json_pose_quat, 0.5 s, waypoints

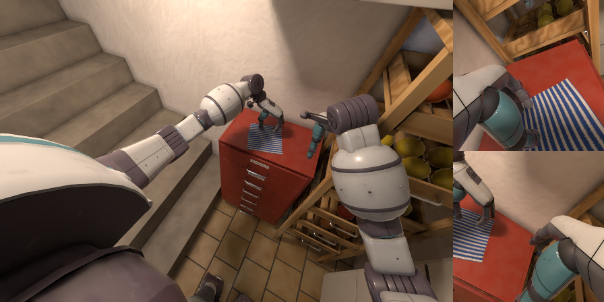R 640 -54 319, 0 0 -100, 100 0 0, 119, tips 21 -14 152, 30 130 154, 6 130 155. L 768 149 188, -4 -2 -100, -36 93 0, 43, tips 21 -26 153, 30 -89 155, 5 -90 155. Camera 93 36 812, 55 29 -78, 47 -88 0
{"right": {"position": [0.640, -0.054, 0.319], "rotation": [0.001, 0.707, 0.707, -0.001], "gripper": 0.119, "thumb": [0.021, -0.014, 0.152], "index": [0.030, 0.130, 0.154], "middle": [0.006, 0.130, 0.155]}, "left": {"position": [0.768, 0.149, 0.188], "rotation": [0.021, 0.182, -0.983, 0.004], "gripper": 0.043, "thumb": [0.021, -0.026, 0.153], "index": [0.030, -0.089, 0.155], "middle": [0.005, -0.090, 0.155]}}

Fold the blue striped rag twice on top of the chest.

{"right": {"rotation": [0.000, 0.707, 0.707, 0.000]}, "left": {"position": [0.821, 0.175, 0.184], "rotation": [0.039, 0.138, -0.990, 0.010], "thumb": [0.021, -0.027, 0.153]}}
